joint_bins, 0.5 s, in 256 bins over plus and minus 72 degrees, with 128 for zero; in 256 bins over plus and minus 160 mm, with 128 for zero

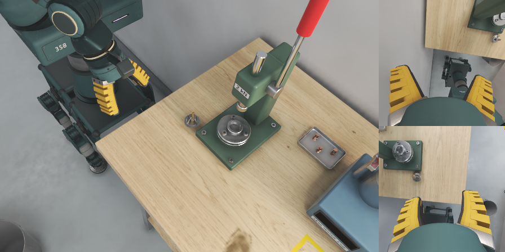R joints -11 22 -2 115 -32 26 20, 558 -125 196, 38 13 -92, 22 -97 -5, 66. L joints 7 17 1 87 -21 75 -1, 533 329 316, 0 0 -100, 0 -100 0, 87. Torso joints 155. Camera 918 -307 730, -35 38 -86, 66 75 6

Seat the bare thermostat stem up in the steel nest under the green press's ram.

80 151 74 141 109 66 153 190 128 128 128 128 128 128 128 254 128
